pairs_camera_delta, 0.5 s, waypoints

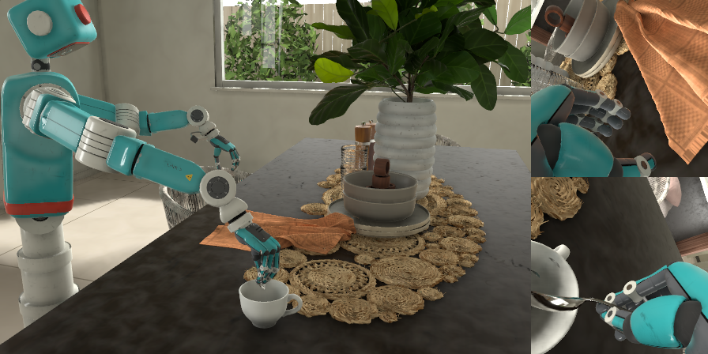R -2 164 825, -3 98 18, 95 8 -31, 0, tips 9 32 81, 15 32 83, 3 32 82, -8 27 80, -18 31 72. L -112 -27 1419, 2 97 25, -97 -4 24, 30, tips 10 -11 82, 14 -51 83, 3 -51 83, -8 -52 80, -18 -53 72. Camera 480, 0 -97 -26

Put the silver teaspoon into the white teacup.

R: position x=+8 y=+27 z=+22 rotation rx=-13.0 ry=-0.8 rz=+3.8 thumb thumb_x=+3 thumb_y=+4 thumb_z=-2 index index_x=-1 index_y=-4 index_z=-2 middle middle_x=+0 middle_y=-2 middle_z=-1 ring ring_x=+0 ring_y=+1 ring_z=+0 little little_x=+0 little_y=+0 little_z=+0 | L: position x=+0 y=+0 z=+0 rotation rx=-0.1 ry=+0.0 rz=+0.0 thumb thumb_x=+0 thumb_y=+0 thumb_z=+0 middle middle_x=+0 middle_y=+0 middle_z=+0 ring ring_x=+0 ring_y=+1 ring_z=+0 little little_x=+0 little_y=+0 little_z=+0
